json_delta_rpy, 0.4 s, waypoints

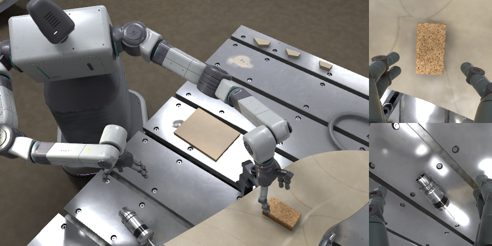R 578 153 213, 0 0 -100, 0 100 0, 126, tips 0 -75 146, 12 74 147, -12 74 147. L 806 638 325, 31 25 -92, 71 -71 5, 91, tips 0 55 146, 12 -53 147, -12 -53 147. Camera 1385 320 1540, -60 5 -80, 14 99 -5

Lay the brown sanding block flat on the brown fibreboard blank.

{"right": {"position": {"x": -0.1, "y": 0.0, "z": -0.3}}, "left": {"position": {"x": 16.3, "y": 12.4, "z": -32.1}, "grip": 0.71, "thumb": {"thumb_x": 0.0, "thumb_y": -1.6, "thumb_z": 0.0}, "index": {"index_x": 0.0, "index_y": 1.0, "index_z": 0.0}, "middle": {"middle_x": 0.0, "middle_y": 1.0, "middle_z": 0.0}}}
